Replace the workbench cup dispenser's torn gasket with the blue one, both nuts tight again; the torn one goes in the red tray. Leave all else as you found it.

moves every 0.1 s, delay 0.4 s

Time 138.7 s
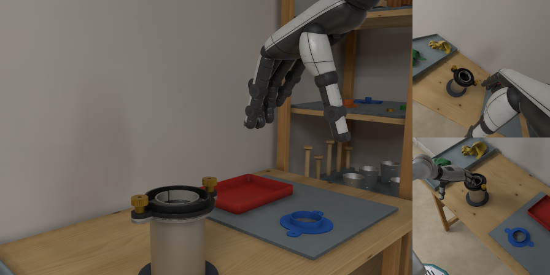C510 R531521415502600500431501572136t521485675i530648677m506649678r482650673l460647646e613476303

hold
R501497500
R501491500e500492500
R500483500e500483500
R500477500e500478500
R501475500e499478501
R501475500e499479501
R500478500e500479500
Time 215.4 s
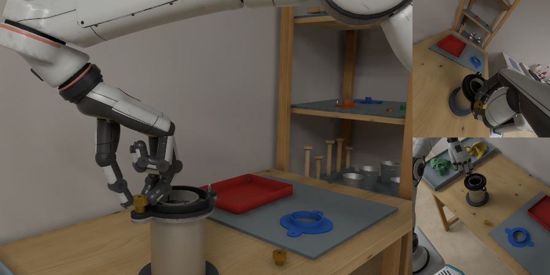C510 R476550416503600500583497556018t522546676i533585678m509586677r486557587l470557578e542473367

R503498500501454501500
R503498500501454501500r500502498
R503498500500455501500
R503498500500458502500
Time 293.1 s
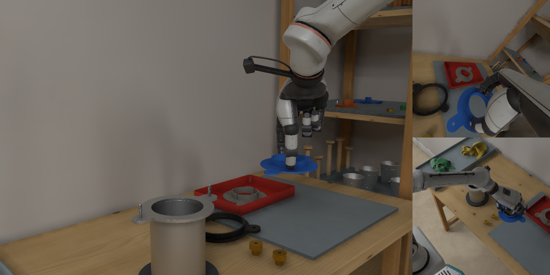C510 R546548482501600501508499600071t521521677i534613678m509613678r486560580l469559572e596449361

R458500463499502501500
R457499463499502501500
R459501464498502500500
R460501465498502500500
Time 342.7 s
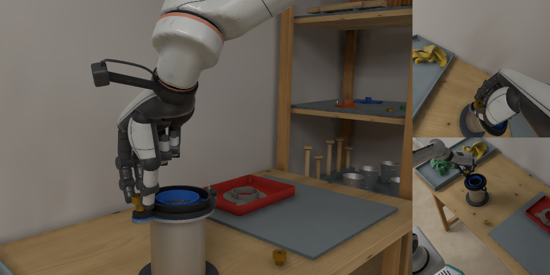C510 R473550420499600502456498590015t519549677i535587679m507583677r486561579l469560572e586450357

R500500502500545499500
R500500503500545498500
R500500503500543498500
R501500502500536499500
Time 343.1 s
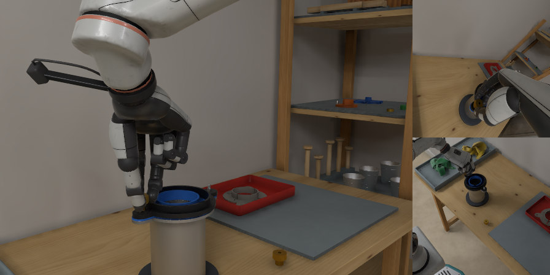C510 R475550418501600502521498598015t518549677i535586679m507583676r486561579l469560572e568455359

R502500502499526500500t503516495i498490497m501495498
R502499502499514500500t501503500i500498500m500499500
R502497502500500499500t500499500i500501500m500501500
R502494503500485499500t500499500i499502500m500501500
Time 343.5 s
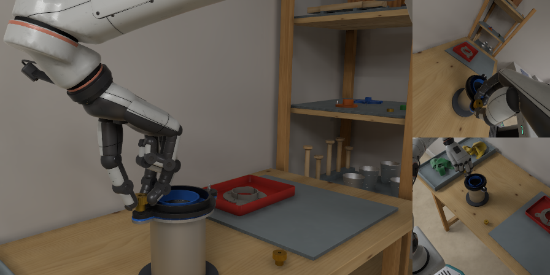C510 R476550415502600501575498566015t518549677i535586679m507583677r486561579l469560572e548468364

R503492503500473500500t501499499i499503499m500502499
R503492501500464500500t501500499i500503500m500502499
R502494500500458501500t502496499i500506500m500508500r500498503l501498503
R502496499501455501500t502494499i499506500m501509501r500499505l500498503
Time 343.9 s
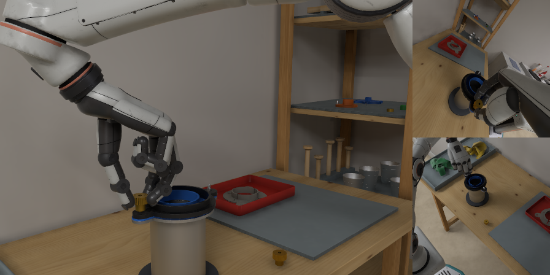C510 R476550415503600500583497556019t517545677i536587679m507584677r486561579l469560572e542473367

R503497499501453501500t503494499m501506501r500496506l501497508
R502498498500454501500t502498500m501502501r500498508l500499505
R502498499500455501500t501501500r500500506l500499503
R502498500500456502500r500501505l500500502
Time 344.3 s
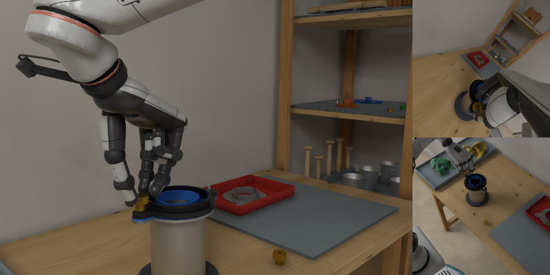C510 R475548419503600501541498591030t519540677i535592679m508590677r486560581l469558574e556462362

R503498500500459502500i500499499r500500503l501500502
R503498500500462502500r500500502l501500502
R502498500500468502500r500499502l500500502
R502498501499473502500l500500502
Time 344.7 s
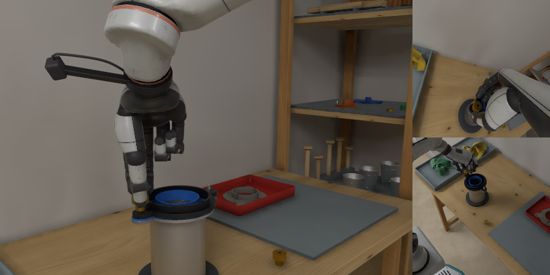C510 R473548420503600502473498596036t521537676i534595679m509594678r486558590l469556580e576452358

R502498501499477502500
R501498502500480502500l501499501
R501498502500482501500
R501499501499482501500
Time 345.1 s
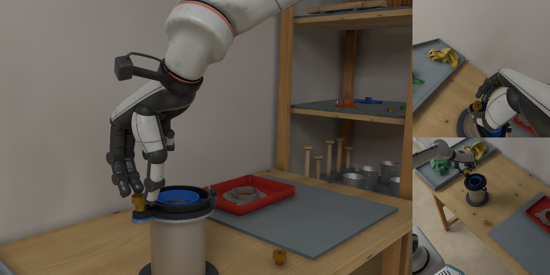C510 R470548420501600503428498569035t521538676i534594678m509594678r486557593l469556583e589449357

R501499501499483501500
R502498501499482501500
R502498501499481501500
R501499501499480500500
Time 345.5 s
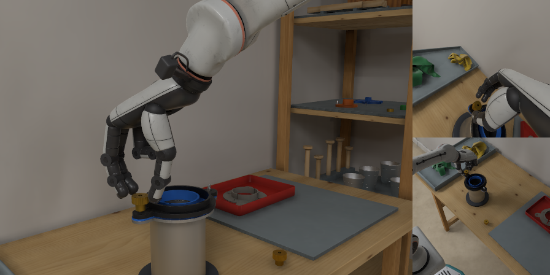C510 R469548419499600503410498544035t521538676i534594678m509594678r486557594l470555584e591449358

R501499500499478500500
R501499500499475501500
R501499501499472501500
R500500501498469500500
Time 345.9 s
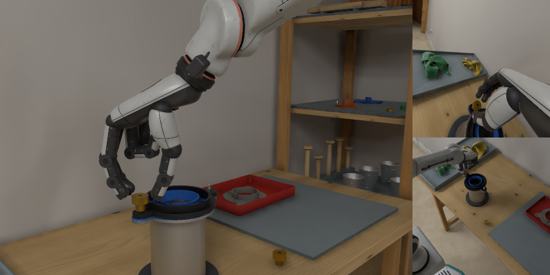C510 R468548419498600503402498518035t521538676i534594678m509594678r486557594l470555584e590449360

R500501500498464500500
R500503501498459500500
R501504501498456500500
R501505501498454499500
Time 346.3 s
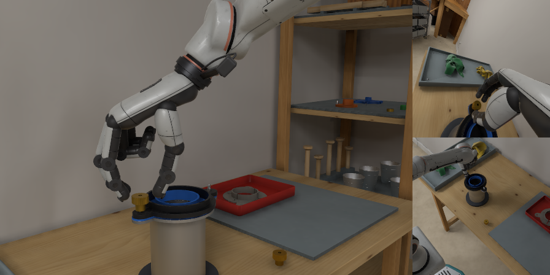C510 R467547417497600502402498479035t521538676i534594678m509594678r486557594l470555584e585451365

R501504500499457499500t500504500i500496500m500495500
R500503500499465498500
R501501499498476498500t500504500i500496500m500495500
R501500499498489498500t500503500i500496500m500495500
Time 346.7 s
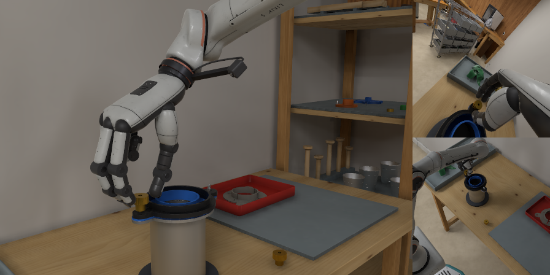C510 R467549414496600500433498426035t521538676i534594678m509594678r486557594l470555584e572457377

R501500500499497499500t500503500m500495500
Rt500503501i500496501m500499500
Rt500503500i500496500
R502500500t500505500i499494500
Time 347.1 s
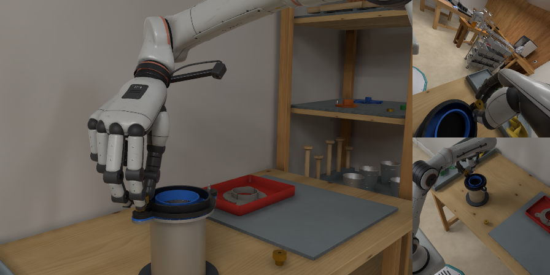C510 R468550413497600498472498404026t521542676i534590678m509589678r486557594l470555584e559468387

Rt500506500i499493500
Rt500504499i499498499m500497499
R501500499500501500500t501513496i499493497m500491497r500501497l500501498
R501500500500510500500t502522493i498488496m500487496r500500496l501500496
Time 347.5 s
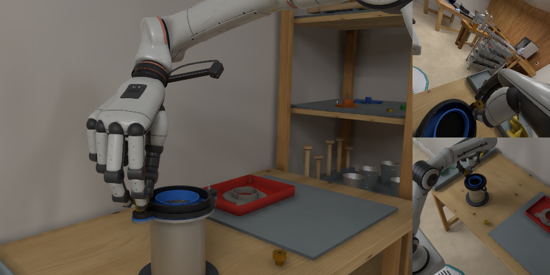C510 R468550413497600498473497404021t521545677i534586678m509588678r486557594l469555585e558469388

R501499500500521500500t503525492i498487496m499487495r500500496l501501496
R502498499500533500500t503522493i497489496m499492497r500500496l501501496
R503499499500541501500t504523492i497488496m500490496r500500496l501501496
R503499498501545502500t505523492i497487496m500491496r500501496
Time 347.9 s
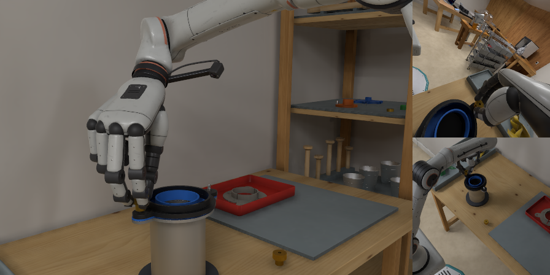C510 R468550412498600498471497404013t521549676i534582678m509584677r486558592l470556583e558469388

R502499498501547502500r500501496l500501497
R502499498501543501500r500501496l500500497
R502499498501538501500t505524492r500501496l500501497
R502499498502533501500l500501498
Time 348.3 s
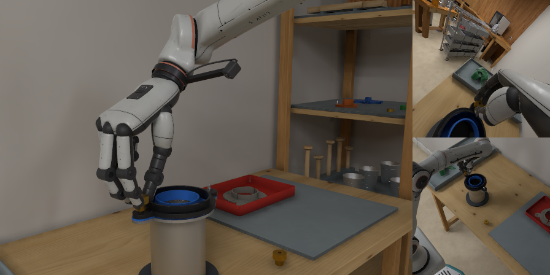C510 R467550415499600498428498431009t519551676i534582678m509581677r486557586l471557578e568460381

R502499498502528501500r499502498l499501498
R501499498502524501500
R501499498502522501500
R501499499501520500500i495484494r500501499l500501500
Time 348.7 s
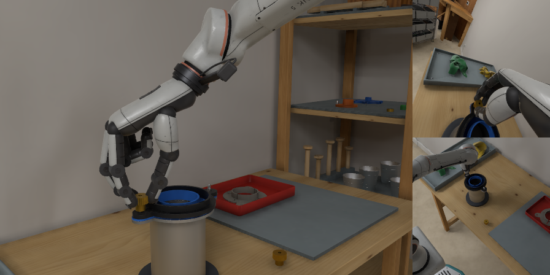C510 R468550418498600499401498485011t519550676i535582679m508581677r486559582l470558574e582452368

R501499499501518500500
R501499499501518500500
R500499498501517500500
R500500499501517500500
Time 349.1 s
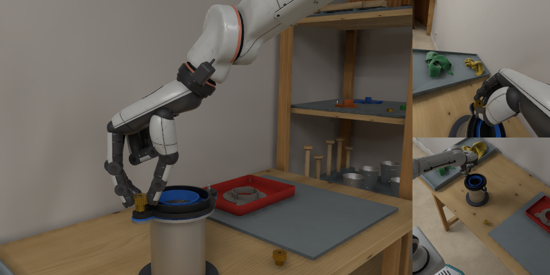C510 R469550419498600501402497521013t519549677i536584679m508582677r486560580l469558572e589450361

R500500499501517499500
R500500499501518499500
R500500499501520500500
R500500499501524500500
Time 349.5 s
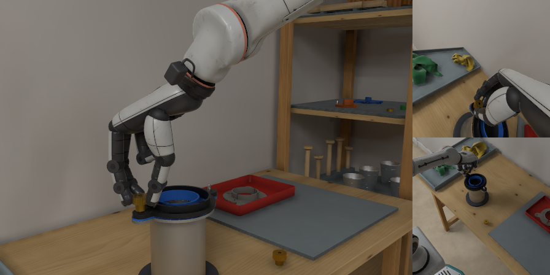C510 R470550420498600501411498546014t519548677i536585679m508583678r486561580l468559572e591449358

R500500499501528499500
R500499500501532499500
R499500500500538499500
R499500500500544499500
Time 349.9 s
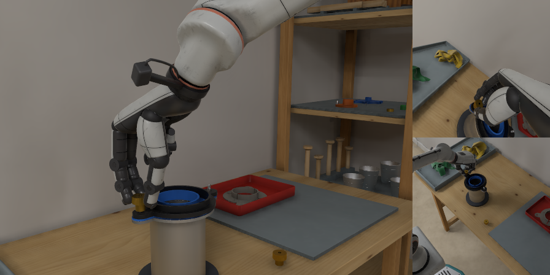C510 R471550420498600502428497569015t519548677i536585680m508583678r486561580l468559572e590449357

R499500500501546499500
R499500501501546499500
R499500501500546498500
R500500502499546498500
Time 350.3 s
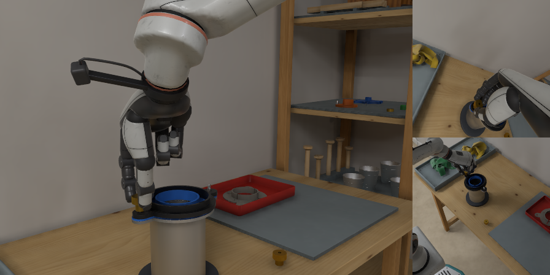C510 R473550420500600502472498596015t519548677i536585679m508583678r486561580l468559572e582451358

R500500501499543499500
R501500501500535499500
R501500501500524499500t503515496i497490497m500494498
R501499501499511499500t500501500i500499500m500499500
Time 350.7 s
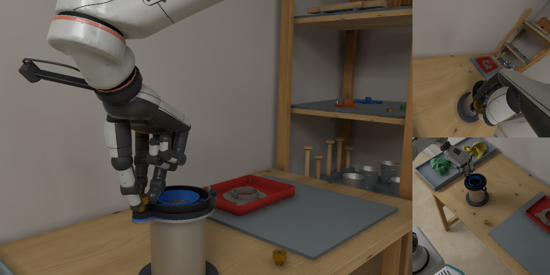C510 R476550418501600502539498592015t519548677i535585679m508583678r486561580l468559572e562458360

R501497501499498500500t500499500i500501500m500501500
R502495501500485500500t500499500i500502500m500502500
R502493501500473500500t500499499i499502499m500502499
R502493501500462500500t500499499i500502499m500502499
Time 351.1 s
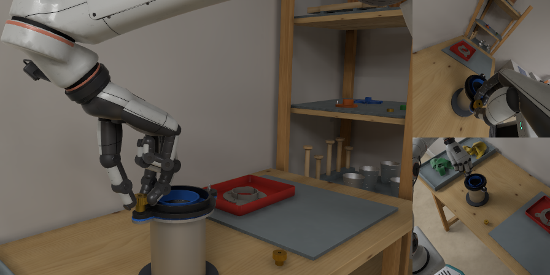C510 R476550416502600501575497566016t518547677i535585680m507583678r486561580l468559572e547469365

R503494500500456501500t501495499i499508499m501508499r500498503l500499502
R503495499500454501500t503493499i499508499m501510500r500499505l500499505
R503497499501455501500i499505500m501506501r500496507l501498505
R502498499501454502500t502499500r500498509l502496505
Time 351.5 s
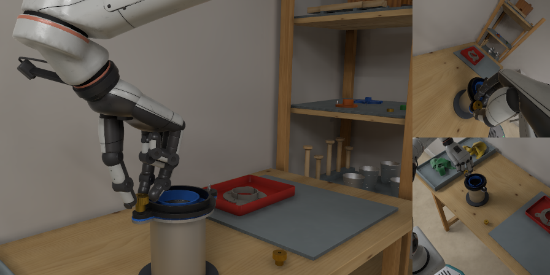C510 R476549417503600501554498584022t518543677i535587679m507586678r486561580l468559572e552465363

R502498499500455502500l502498505
R503498500500458502500r500501505l501498504
R503498500500465502500r500500503l500500503
R502498500499470502500l500500502
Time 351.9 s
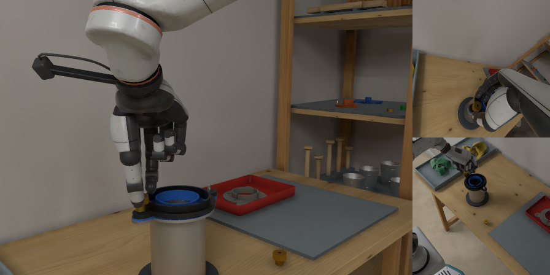C510 R474548420503600503489498599037t521536676i534595678m509595678r486557587l469557578e572454359

R502498501499474501500t500501500i499499499l500501502
R502498502500477501500
R501498502500480502500
R501498502499482502500
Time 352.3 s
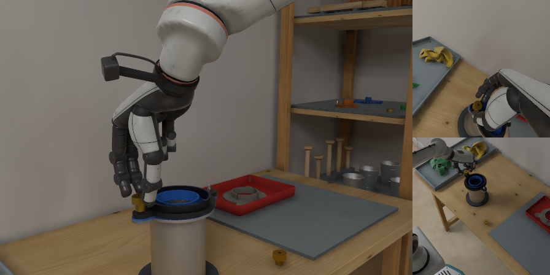C510 R471548420501600503435498576035t521538676i534595679m509594678r486557593l470555583e588450357

R502498501499483501500
R501498501499483501500
R501499501499482501500
R501499501499481500500
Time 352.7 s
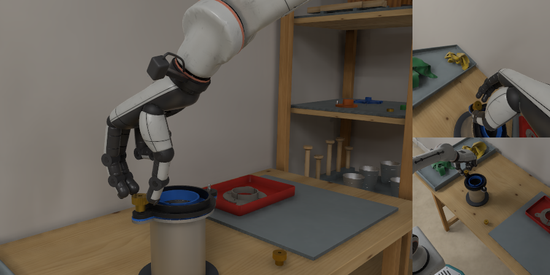C510 R469548419499600503413498550034t521539676i533594678m509594678r486557594l469556584e591449357

R501499500499481500500
R501499500499479501500
R501500501499477501500
R500499501499473501500
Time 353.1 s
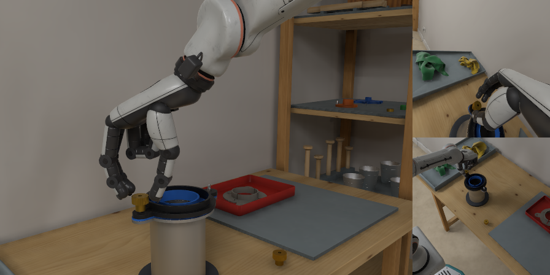C510 R468548419498600503403498525034t521539676i533594678m509594678r486557594l469556584e591449359

R500499500498468500500
R501500501498464500500
R501502501498459500500
R501504500498456499500
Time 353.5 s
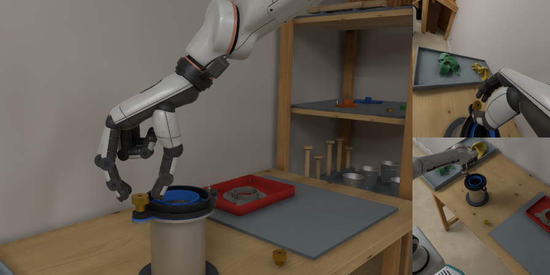C510 R468548418497600503400498492034t521539676i533594678m509594678r486557594l469556584e587450363

R500505500498454499500
R500504500498456499500t500503500i500497500m500495500
R501503500498464499500t500504501
R501501500499475498500t500504500i500497500m500495499
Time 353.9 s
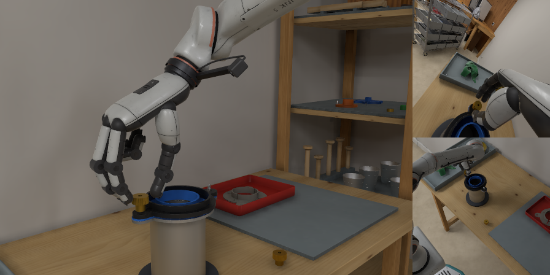C510 R467548415496600501420498440034t521539676i533594678m509594678r486557594l469556584e577455373

R501500500499488498500t500505500i500497501m500495500
R500501499t500505500i500497501m500495500
Ri500495500m500495500
Rt500506500i500493500m500494500
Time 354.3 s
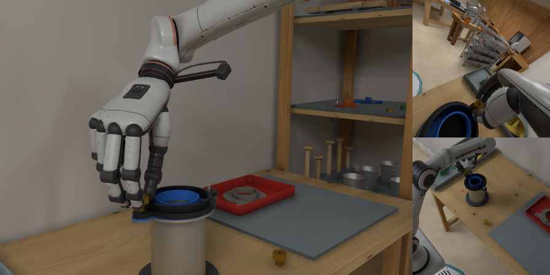C510 R468550413496600499467498406027t522542677i533591678m509590678r486557594l469556584e561466386

Rt500508499i500493499m500495500
Rt500507498i500497499m500498499
R503502499499504500500t501517495i499492497m500493496r500501497l501500498
R502501499499514500500t503524492i498488496m500489495r500500496l501501496
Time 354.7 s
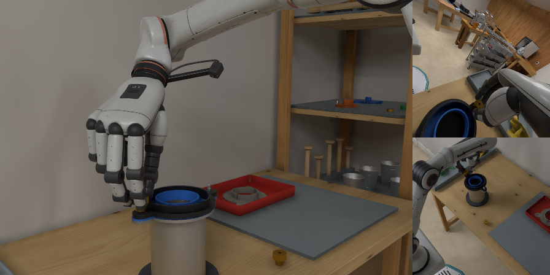C510 R468550413497600498473498404022t521544678i533587678m508586678r486557594l469556585e558469388

R502499499499525500500t504527491i497487496m500488495r500500496
R502498499500536500500r500500496l501501496
R503498499500544501500r500500496l501501497
R504498498501547501500r500501496l501501497
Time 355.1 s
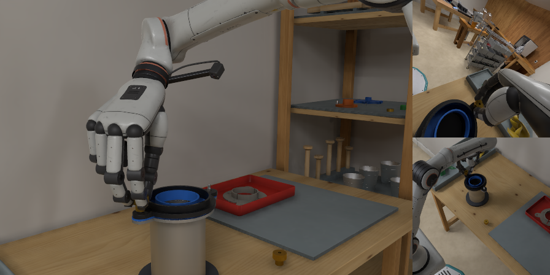C510 R468551413498600498468498405012t520549676i534582678m508581677r486557592l470556583e558468387

R504499498501546502500i497487495r500501496l500501497
R503498497501541502500
R503498497501536501500r499501496l500500497
R502498497501531501500i497485495l500501497
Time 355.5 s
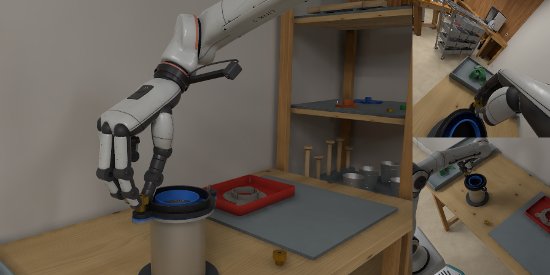C510 R467551415499600499423498436008t518552676i534583678m509579676r486557587l471557578e570459380

R502498497501527501500
R502499497501524501500r500502498l499501498
R501499497501521500500
R501499497501519500500
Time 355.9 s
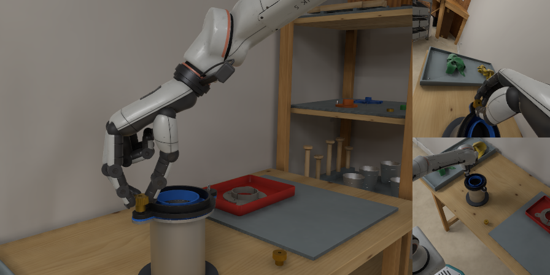C510 R468551418498600500401498490008t517552676i535585679m509577676r486559582l470558575e583452367

R500499497501518500500
R500499497501518500500
R500499497500517500500
R500499497500517500500
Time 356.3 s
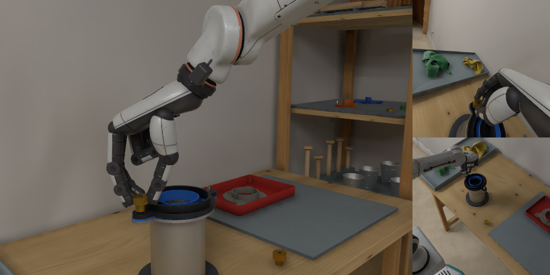C510 R469550420498600501403498524009t517551676i536586679m509578676r486560580l468559572e589450361

R500499497501518500500t508525491i495481493m500493497r499501499l501500500
R500500497501519499500
R499500497500522499500
R499500498500526499500
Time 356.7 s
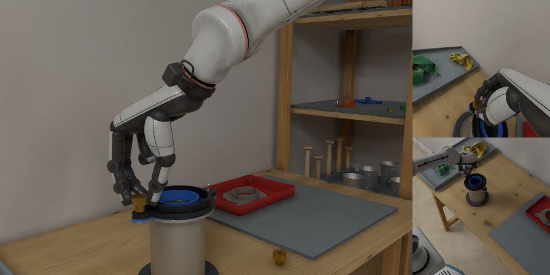C510 R470550420498600501412498548011t517550676i536587679m509578676r486560580l468559572e591449358

R499499498501530500500
R499499498501535500500
R498499498501541499500t509526491
R498500499500545499500
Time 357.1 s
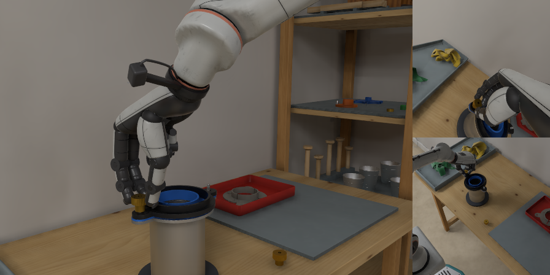C510 R472550420499600502431498572012t517550676i536587679m509578676r485561579l469559572e590449357

R498500500500546499500
R498499500500547499500
R498499501500547498500
R498500501500546498500
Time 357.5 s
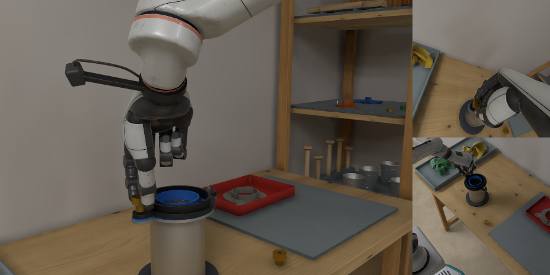C510 R475550420500600502479498598012t517550676i535587679m509578676r485561579l469559572e581451358

R499500502500539499500
R500499502500530500500t508522493i496484495m500495498
R501499503499517500500t503508498i498494498m500498499
R502498503499506499500t500499500i500501500m500501500
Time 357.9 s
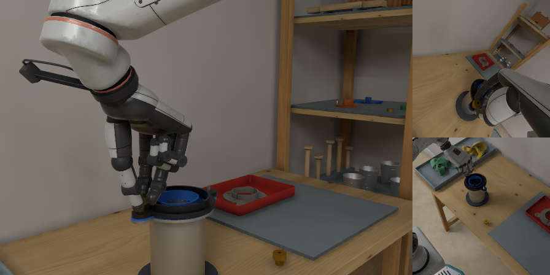C510 R476550417502600502547498588012t517549676i535587679m509577676r485561579l469559572e560459361

R502496502500492499500t500498500i501503500
R501494502500479500500t501499500i501503501m500504501
R501492501500467501500t501499499i500503500m500504500
R501492501501459501500t502497500i500505500m500507500r500499502l500499501
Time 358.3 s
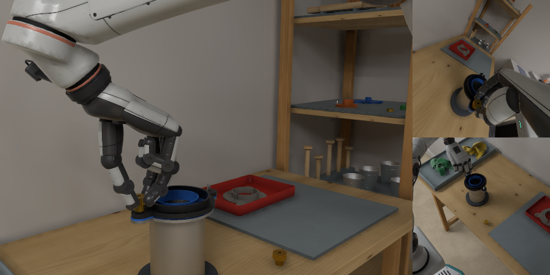C510 R477550415502600500575498566011t517549676i535585679m509576676r485561579l469559572e547469365

R501494500501454501500t504492500i499507499m500514500r500500505l500498505
R502497499500454501500t505492500i499504499m500513501r501498505l500498504
R503498499500454501500t503496500m500507501r501497509l501498507
R503498499500456502500t501501500r500499506l501500505
